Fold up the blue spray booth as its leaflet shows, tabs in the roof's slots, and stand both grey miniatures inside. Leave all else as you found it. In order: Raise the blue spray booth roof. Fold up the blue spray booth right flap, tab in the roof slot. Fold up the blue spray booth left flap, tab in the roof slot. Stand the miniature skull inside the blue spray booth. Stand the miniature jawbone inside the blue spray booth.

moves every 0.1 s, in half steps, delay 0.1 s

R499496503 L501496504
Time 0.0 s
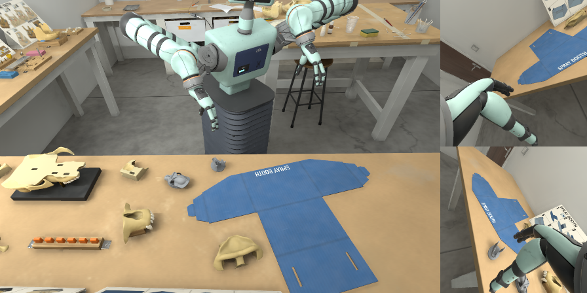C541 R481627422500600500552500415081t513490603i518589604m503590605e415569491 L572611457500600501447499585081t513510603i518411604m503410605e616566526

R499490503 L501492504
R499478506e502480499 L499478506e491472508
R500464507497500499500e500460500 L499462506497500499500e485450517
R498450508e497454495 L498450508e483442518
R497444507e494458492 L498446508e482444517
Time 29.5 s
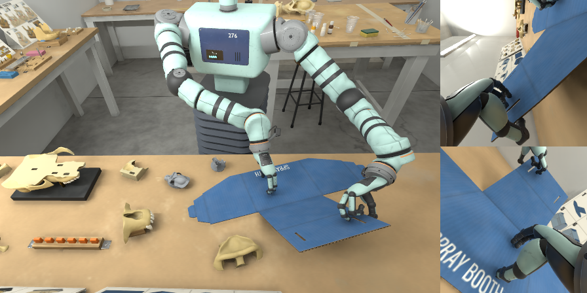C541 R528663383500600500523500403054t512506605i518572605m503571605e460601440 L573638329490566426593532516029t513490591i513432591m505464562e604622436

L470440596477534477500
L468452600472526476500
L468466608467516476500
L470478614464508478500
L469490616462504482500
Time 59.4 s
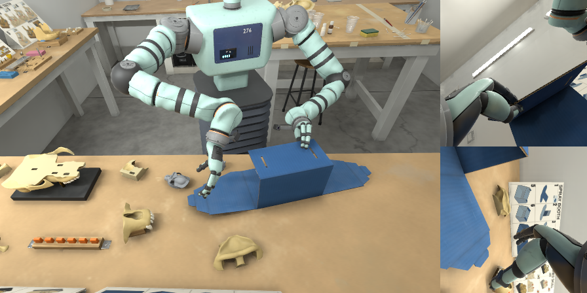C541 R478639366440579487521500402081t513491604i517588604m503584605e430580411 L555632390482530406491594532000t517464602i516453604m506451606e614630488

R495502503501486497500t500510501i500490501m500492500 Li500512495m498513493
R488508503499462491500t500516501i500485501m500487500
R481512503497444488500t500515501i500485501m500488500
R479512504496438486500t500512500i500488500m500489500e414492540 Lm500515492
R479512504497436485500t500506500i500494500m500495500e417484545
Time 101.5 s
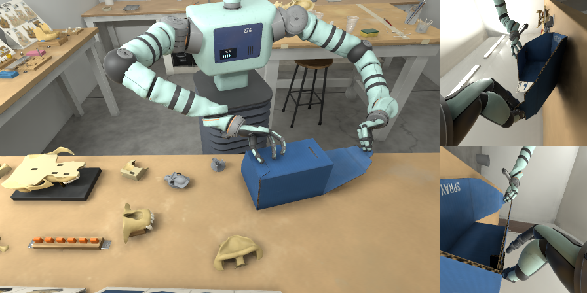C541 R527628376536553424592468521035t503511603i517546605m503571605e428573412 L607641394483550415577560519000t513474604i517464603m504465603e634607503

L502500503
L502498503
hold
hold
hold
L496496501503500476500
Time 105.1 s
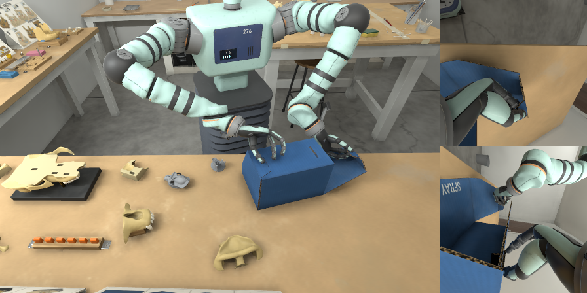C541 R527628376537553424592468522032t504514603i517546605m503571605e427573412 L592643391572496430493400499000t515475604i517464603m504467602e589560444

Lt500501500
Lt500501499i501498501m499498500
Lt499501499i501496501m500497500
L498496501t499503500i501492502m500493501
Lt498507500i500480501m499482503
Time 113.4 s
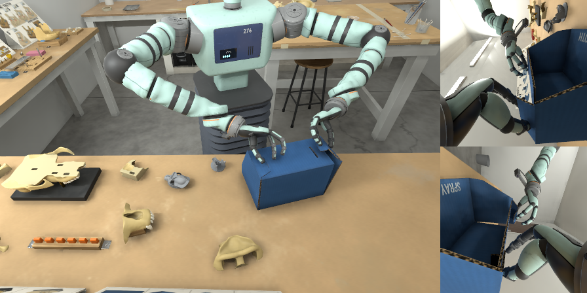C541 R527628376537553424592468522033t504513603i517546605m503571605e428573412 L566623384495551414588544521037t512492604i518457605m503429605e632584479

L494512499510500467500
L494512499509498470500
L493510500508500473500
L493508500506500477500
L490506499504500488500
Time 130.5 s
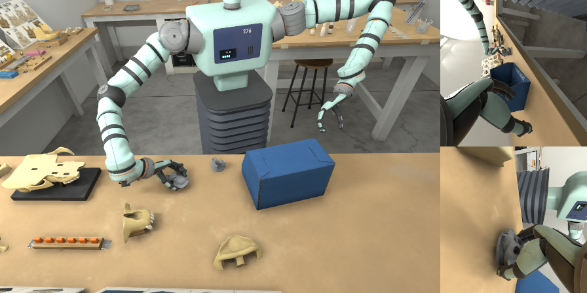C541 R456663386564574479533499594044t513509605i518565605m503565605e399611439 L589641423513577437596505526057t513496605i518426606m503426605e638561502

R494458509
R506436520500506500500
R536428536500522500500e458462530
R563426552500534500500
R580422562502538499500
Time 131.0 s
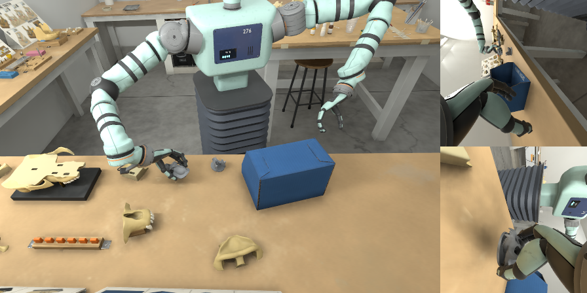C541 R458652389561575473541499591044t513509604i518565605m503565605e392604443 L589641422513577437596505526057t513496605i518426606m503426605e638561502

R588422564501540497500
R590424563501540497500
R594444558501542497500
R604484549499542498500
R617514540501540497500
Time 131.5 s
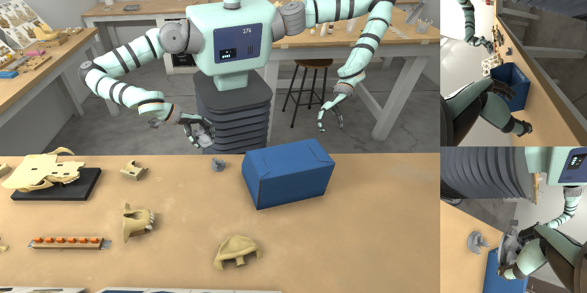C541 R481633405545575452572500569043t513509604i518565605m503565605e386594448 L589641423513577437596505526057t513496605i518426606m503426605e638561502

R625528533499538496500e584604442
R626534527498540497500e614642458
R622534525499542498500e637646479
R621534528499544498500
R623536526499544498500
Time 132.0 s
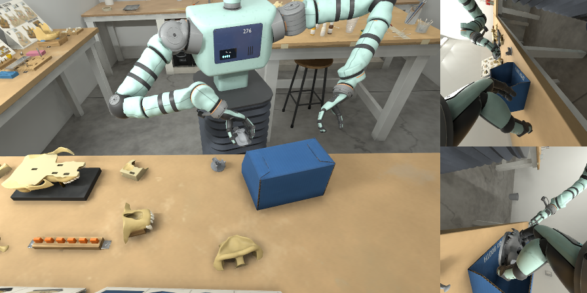C541 R513642412525575439593500537043t513510604i518565605m503565605e411621435 L589641422513577437596505526057t513496605i518426606m503426605e638561502

R625538525499542498500
R625542525497542499500
R602534524497534499500
R552512516497518499500
R512500507
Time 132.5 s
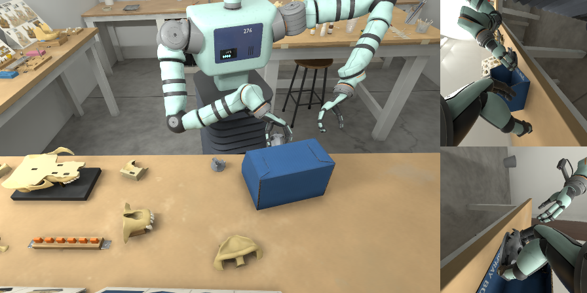C541 R545653418501575434600499500043t513510604i518565605m503564605e453643445 L590641423513577437596505526057t513496605i518426606m503426605e638561502

L493496500
hold
hold
R503506465491500497500
R506514429482500495500
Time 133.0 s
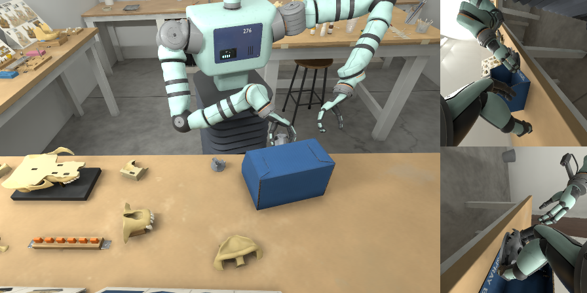C541 R546654419499574433600499498043t513510604i518565605m503564605e456644446 L589641423513577437596505526057t513496605i518426606m503426605e638561502

R502518417482498495500
R501520418485498496500
R501516425491500497500
R504514433
R505512439497500499500
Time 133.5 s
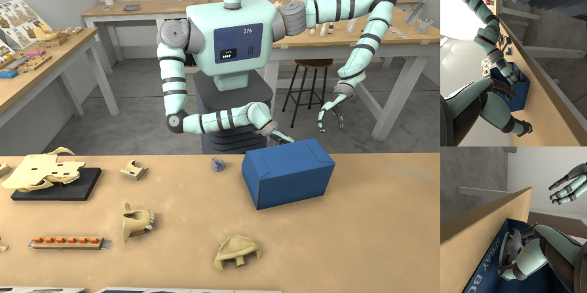C541 R548659397502565424600495498042t513510604i518565605m503564605e452638437 L589641422513577437596505526057t513496605i518426606m503426605e638561502

R505512446
R502514463
R500512481
R498506494
hold
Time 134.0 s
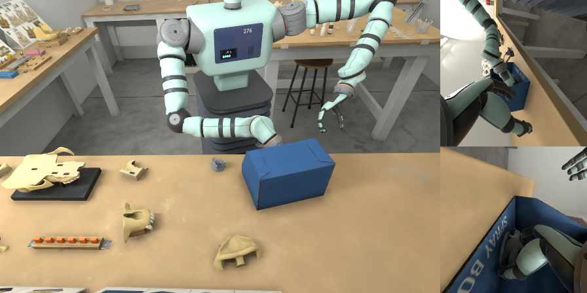C541 R549663385502564423600495498042t513510604i518565605m503564605e454634433 L589641423513577437596505526057t513496605i518426606m503426605e638561502

hold
hold
R496502498t500507500i500495499m501498500
R496500498t500501500i500501500m500500501
Rt500499500m500501500
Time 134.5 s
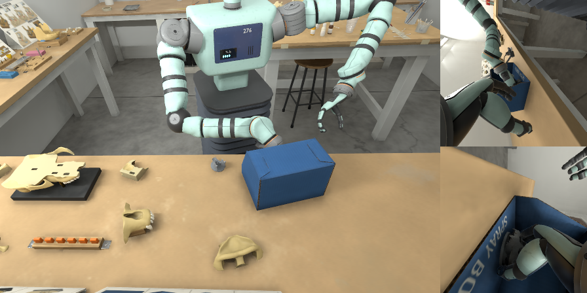C541 R549663385502564423600494499042t513509604i517565605m503564605e454634433 L589641423513577437596505526057t513496605i518426606m503426605e638561502

R497498499t500499500i500502500m500502500
Rt500498500i500502500m500502500
Rt500498500i500503500m500503500
Rt500492500i500511500m500511500
Rt500488500i500517500m501515500
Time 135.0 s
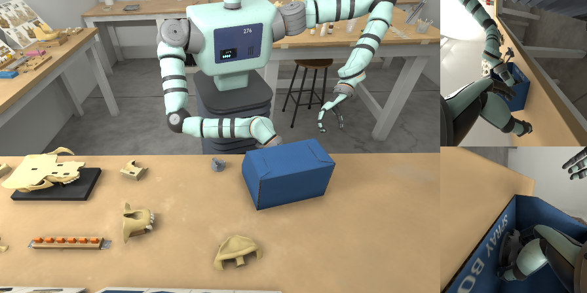C541 R549663385502564423600495498048t513507604i517567605m503567605e454634433 L589641423513577437596505526057t513496605i518426606m503426605e638561502

Rt500491500i501520498m501513500
Ri501510499
Ri500501500
Ri500496501
R497496502
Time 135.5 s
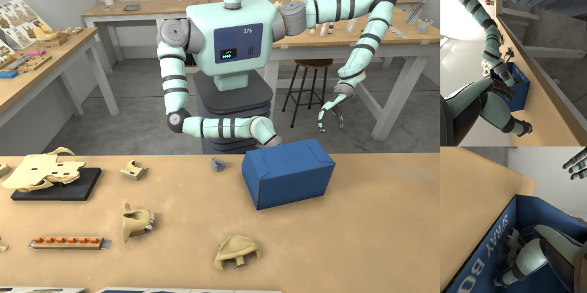C541 R549663385502564423600495498076t512496604i518586604m503582605e454634433 L589641423513577437596505526057t513496605i518426606m503426605e638561502

R496496501
R496496501
hold
hold
R496482512
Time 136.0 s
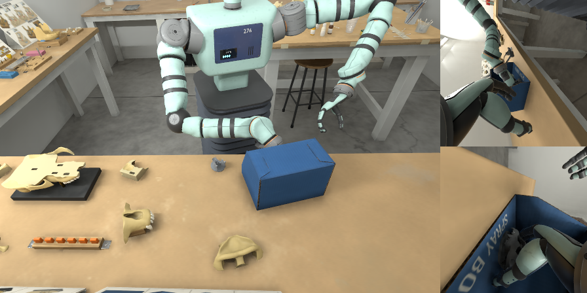C541 R549663385502564423600495498075t512496604i518583605m503583605e454634432 L589641423513577437596505526057t513496605i518426606m503426605e638561502

R497468524
R494464538e494502502
R492464553
R489466570
R487466585
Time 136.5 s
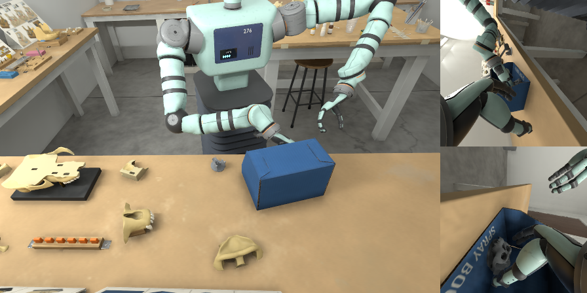C541 R548655395502564423600495498075t512496604i518583605m503583605e453635434 L589641423513577437596505526057t513496605i518426606m503426605e638561502

R484466602
R473466604500500500500
R438474570503494501500e451516523
R408484527507488503500
R432492506504490502500
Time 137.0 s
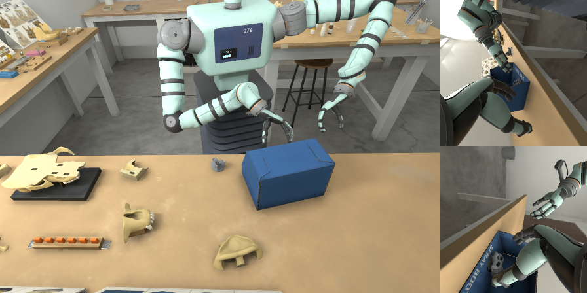C541 R538648417505565424600495502075t513496604i518583605m503583605e447643444 L590641423513577437596505526057t513496605i518426606m503426605e638561502

R474498500
R496500501501500502500
R501498502
hold
R487496499t500504500i500497500m500497500
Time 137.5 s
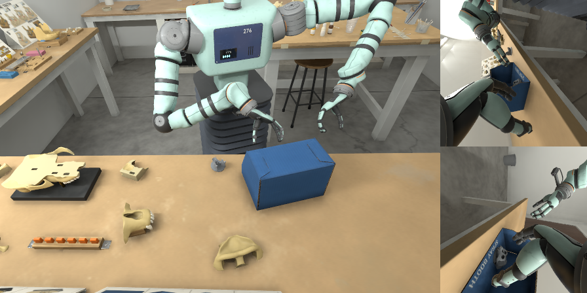C541 R532647417506567426600496505075t513496604i518583605m503583605e438641443 L589641423513577437596505526057t513496605i518426606m503426605e638561502

R433496489503492501500t500506500i500494500m500495500
R379496480507482503500t500506500m500495500
R360496473509478503500t500506500i500495500m500495500
R360496470511478505500t500502500i500499500m500499500
R364494475511480505500t500506500i500496500m500498500
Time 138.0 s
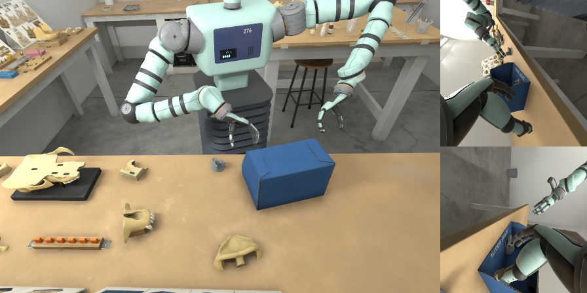C541 R507647412514571431598498518061t513503604i518576605m503577605e412628441 L589641423513577437596505526057t513496605i518426606m503426605e638561502

R371492482509480503500t500502500i500497500m500498500
R421492490t500505500i500497500
R473494496t500499500i500499500m500498500
hold
hold
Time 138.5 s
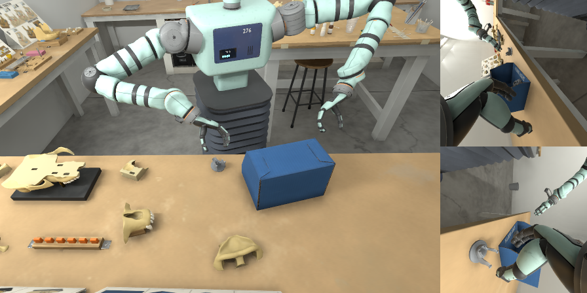C541 R486646409520574436596498529054t513507604i518573605m504574605e388598447 L589641423513577437596505526057t513496605i518426606m503426605e638561502

R498498501
hold
R497498502500490500500
R494498499501472502500
R494500494501464502500
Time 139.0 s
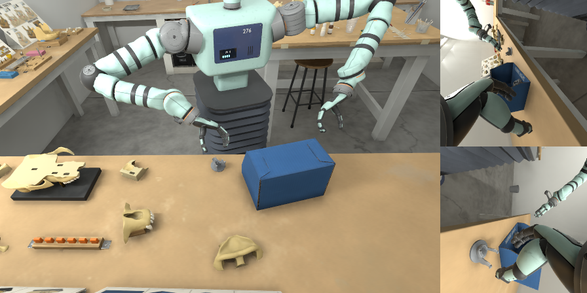C541 R486647409524575438594499534056t513505604i518573605m504574605e387596446 L589641423513577437596505526057t513496605i518426606m503426605e638561502

R494500492500466500500
R495502489500470500500e517454472
R502518484500482500500
R511536483
R512546485500498500500
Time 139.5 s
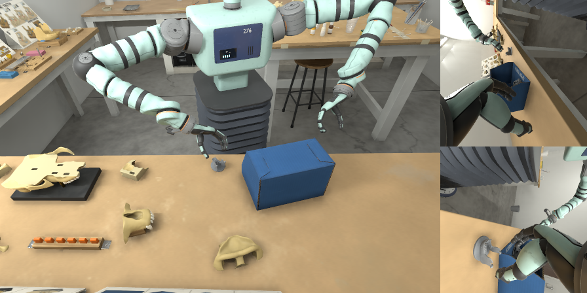C541 R486649406538575445583499556056t513505604i518573605m504574605e390583438 L589641422513577437596505526057t513496605i518426606m503426605e638561502

R512544485
R509538484
R506530487
R503518493
hold
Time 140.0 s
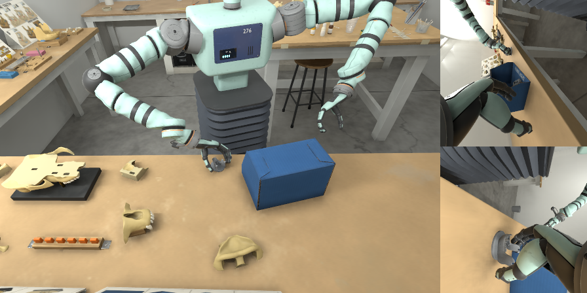C541 R489661401539575446582499557056t513505604i518573605m504574605e395594435 L589641422513577437596505526057t513496605i518426606m503426605e638561502

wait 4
R501498502
hold
R501496502
hold
hold
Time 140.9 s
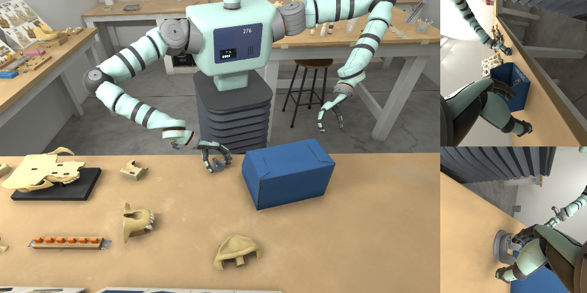C541 R490662401538575446582499557056t513505604i518573605m504574605e395595435 L589641423513577437596505526057t513496605i518426606m503426605e638561502

Rt500503500i500497500m500498500
Rt500506500i500495500m500495500
Ri500495500m500495500
Rt500505500i500495500m500495500
Rt500504500i500495500m500495500
Rt500504500i500495500m500495500
Rt500504500i500495500m500495500
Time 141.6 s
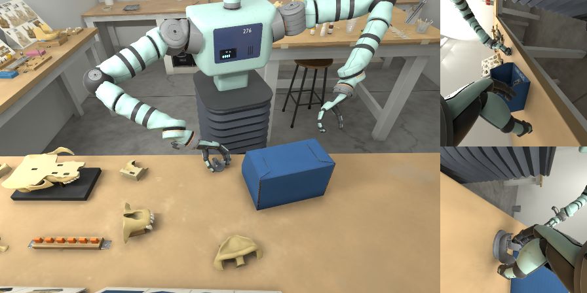C541 R490662401538575446582499557042t513512604i518566605m504567605e395595435 L589641423513577437596505526057t513496605i518426606m503426605e638561502

Rt500504500i500495500m500495500
Rt500504500i500495500m500495500
Rt500504500i500495500m500495500
Rt500499500i500501500m500498500
Rt500505499i500497499
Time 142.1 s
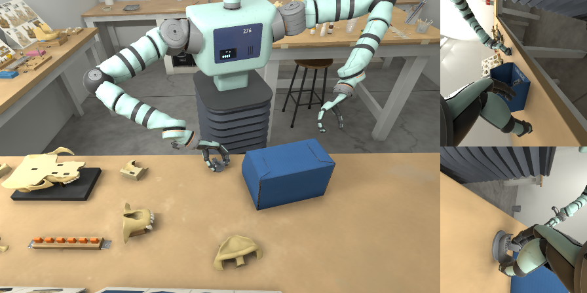C541 R490662401538575446582499557032t513515605i518560605m504560605e395595435 L589641423513577437596505526057t513496605i518426606m503426605e638561502

Rt501511498i500494499m500498499
Rt501515497i500491498m500497498
Rm500496498
Rt501514498i500491498m500495499
Rt501514497
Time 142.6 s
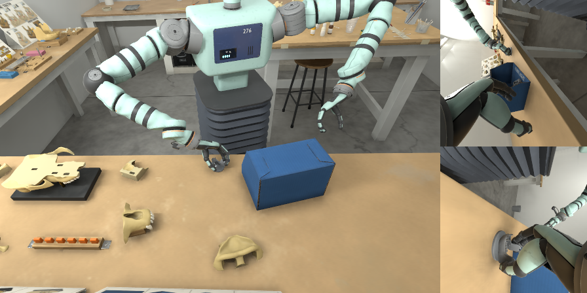C541 R490662401538575446582499557030t513517604i518559605m503560605e395595435 L589641423513577437596505526057t513496605i518426606m503426605e638561502

hold
Ri499491498
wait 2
R499480506
R498458511
R512450514500508500500
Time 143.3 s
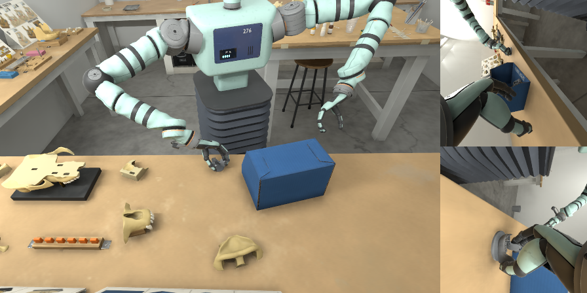C541 R489661401538575446582499557030t513517604i518559605m503559605e395594435 L589641423513577437596505526057t513496605i518426606m503426605e638561502

R533454517500516500500
R545456518500522500500
R563452523500534500500
R580452524500546500500
R589476522499552498500
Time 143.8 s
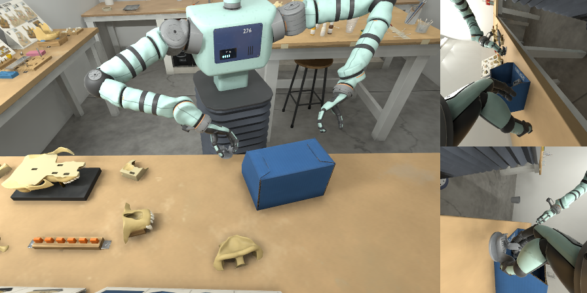C541 R499648406528575440591500542028t512518604i518560605m503557605e397599434 L589641423513577437596505526057t513496605i518426606m503426605e638561502

R592506523498552497500t503513497i499489497m500499499
R594528526499552498500
R589540530498548501500
R556526523498528501500
hold
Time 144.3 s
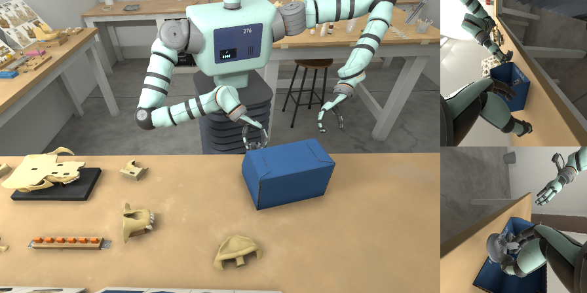C541 R523651411498575434600499495027t513519604i518560605m503556604e430633435 L589641422513577437596505526057t513496605i518426606m503426605e638561502

R499502506
R497500502499500498500
hold
hold
hold
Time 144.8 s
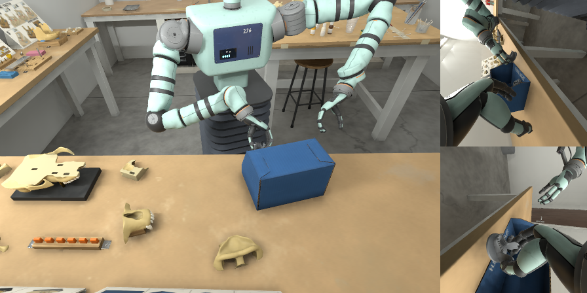C541 R525652412495574433600498491027t513519604i517560605m503556604e434636437 L589641423513577437596505526057t513496605i518426606m503426605e638561502

hold
R497498502
hold
R497498502t502512498i500488497m500501501
hold
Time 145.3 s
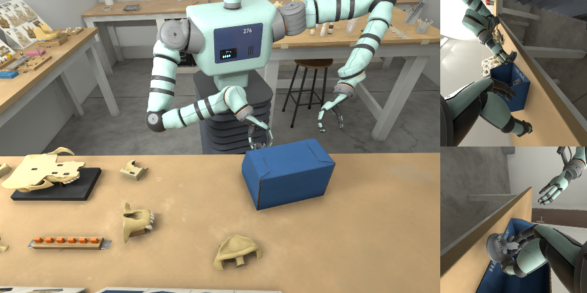C541 R525652413495574433600498491027t513519604i517560605m503556604e434636437 L589641423513577437596505526057t513496605i518426606m503426605e638561502

hold
R503502462501504497500t502510498i499490497m500499499
R509508422499508496500t501505499i499493499m501500500
R512508413499506496500
R512504417499504496500t502507499
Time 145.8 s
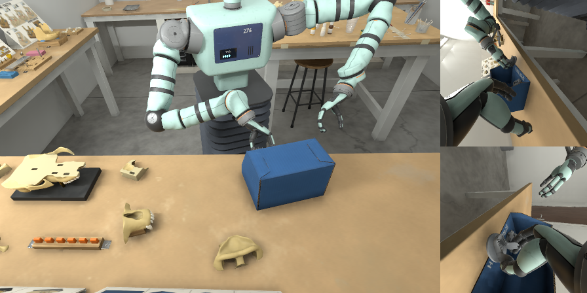C541 R526653404494574433599497488028t513518604i518560605m503557604e435634435 L589641423513577437596505526057t513496605i518426606m503426605e638561502

R509506427t502508499i499491498m500499500
R507508438t502510498
R503510457t501511497i499489497
R500512474t501513497m500499499
R497514485i500489497
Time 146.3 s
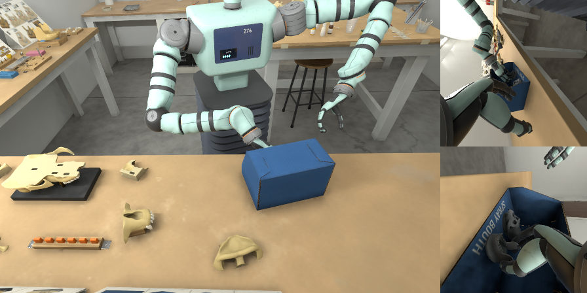C541 R529657386494575434599496486028t513518604i517560605m504556605e437629429 L589641423513577437596505526057t513496605i518426606m503426605e638561502

R498514489
R499512491
R497512492
hold
hold
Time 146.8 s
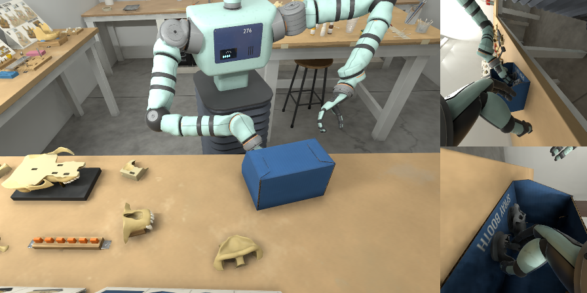C541 R529661382495574433599495487028t513518604i518559605m504557605e438629429 L589641423513577437596505526057t513496605i518426606m503426605e638561502

hold
Rt501506499i499495499
Rt500499500i500499500m500499500
Ri500501500m500501500
Rt500499500i500501500m500502500
R498498501t500498500i500502500m500503500
Rt500497500i500503500m500504500
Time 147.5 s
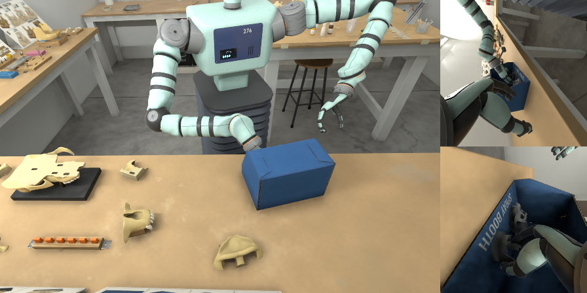C541 R529661382494574433599495486031t512516604i518561605m503558605e438629429 L589641423513577437596505526057t513496605i518426606m503426605e638561502

Rt500491500i500509500m500511500
Rt500490500i500511500m500513500
hold
hold
hold
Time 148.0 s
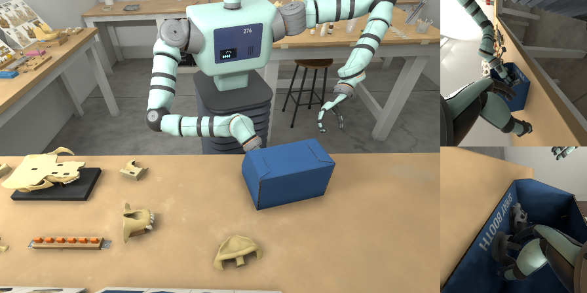C541 R529661382494574433599495487053t512507604i518572605m503572605e438629429 L589641423513577437596505526057t513496605i518426606m503426605e638561502

hold
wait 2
R498486511
R498474526
R495466544
R492462560
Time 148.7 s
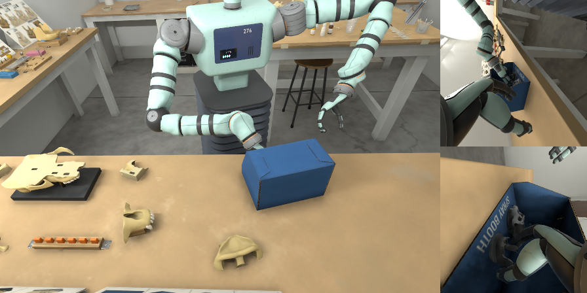C541 R529659384495574433599495487056t512505604i518573605m503573605e437629429 L589641423513577437596505526057t513496605i518426606m503426605e638561502

R490462579
R490460593e500524522
R484456602e505528526
R473452597e504528531
R452444558e483510518
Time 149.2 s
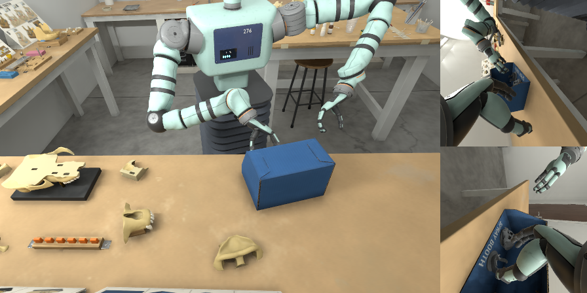C541 R526648407495574433599495487056t512505604i518574605m503573605e436635435 L589641423513577437596505526057t513496605i518426606m503426605e638561502

R436444516e462488501
R454464499
R482486498
hold
hold
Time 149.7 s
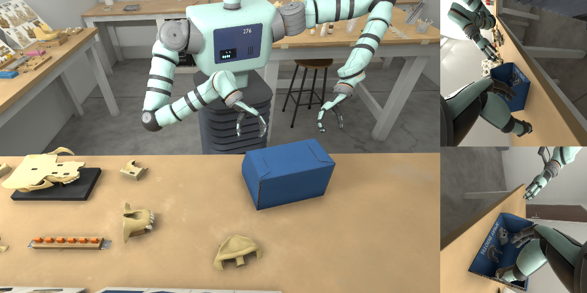C541 R516638414495574433599495487056t512505604i518574605m503573605e430635437 L589641423513577437596505526057t513496605i518426606m503426605e638561502

hold
hold
hold
hold
hold
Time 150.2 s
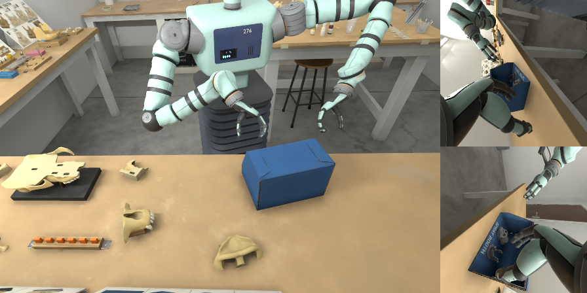C541 R516638414494574433599495487056t512505604i518574605m503573605e430635437 L589641423513577437596505526057t513496605i518426606m503426605e638561502

hold
hold
hold
hold
hold
